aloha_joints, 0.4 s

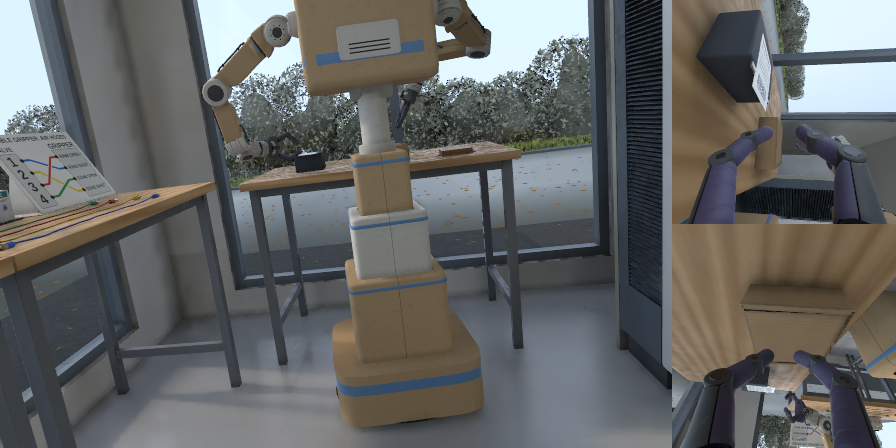R joints 63 41 -73 105 -67 -5 -35, 360 -132 968, 2 50 -86, -100 -1 -2, 22, tips 0 -20 146, 0 19 147. L joints 16 61 -90 77 52 43 -116, 332 297 936, 61 -79 -8, 6 -6 100, 26, tips 0 22 146, 0 -21 147. Torso joints 618. Base. Camera -1686 169 1004, 98 0 -20, -2 -99 -13
[0.286, 1.069, -1.578, 1.352, 0.900, 0.756, -2.025, 0.20, 0.000, 0.022, 0.146, 0.000, -0.021, 0.147, 1.099, 0.711, -1.278, 1.834, -1.163, -0.092, -0.608, 0.17, 0.000, -0.020, 0.146, 0.000, 0.019, 0.147, 0.618, 0.000, 0.000, 0.000]

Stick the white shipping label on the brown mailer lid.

[0.233, 1.080, -1.481, 1.379, 0.818, 0.771, -2.082, 0.21, 0.000, 0.022, 0.146, 0.000, -0.021, 0.147, 1.066, 0.703, -1.224, 1.830, -1.201, -0.107, -0.617, 0.17, 0.000, -0.020, 0.146, 0.000, 0.019, 0.147, 0.612, 0.000, 0.000, 0.000]
